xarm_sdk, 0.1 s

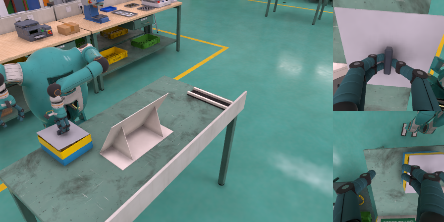R 322 -355 254, 0 0 -100, -17 99 0, 58, tips 0 -38 145, 12 37 147, -12 37 147. L 392 -154 136, 6 -8 -99, -99 -17 -4, 10, tips 0 13 144, 12 -14 146, -12 -14 146. Base. Camera 1618 -497 1052, -61 55 -57, 67 74 0
right.set_servo_cartesian([322.5, -355.0, 254.0, -179.9, 0.2, -170.4])
right.set_gripper_position(391)
right.move_thumb(0.0, -38.1, 145.4)
right.move_index(11.5, 37.2, 146.9)
right.move_middle(-11.5, 36.9, 146.7)
left.set_servo_cartesian([392.5, -154.2, 136.1, -177.5, -5.2, -80.7])
left.set_gripper_position(65)
left.move_thumb(0.0, 12.5, 144.2)
left.move_index(11.5, -13.9, 146.0)
left.move_middle(-11.5, -14.4, 146.0)
base.move(0.0, 0.0, 0.0)

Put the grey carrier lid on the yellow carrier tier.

right.set_servo_cartesian([322.0, -355.0, 254.4, -179.9, 0.2, -170.4])
right.set_gripper_position(396)
right.move_thumb(0.0, -37.8, 145.2)
right.move_index(11.5, 37.2, 146.8)
right.move_middle(-11.5, 37.0, 147.1)
left.set_servo_cartesian([390.6, -145.7, 136.1, -177.8, -4.8, -80.1])
left.set_gripper_position(0)
left.move_thumb(0.0, -12.6, 130.1)
left.move_index(11.5, 8.8, 134.3)
left.move_middle(-11.5, 7.6, 135.9)
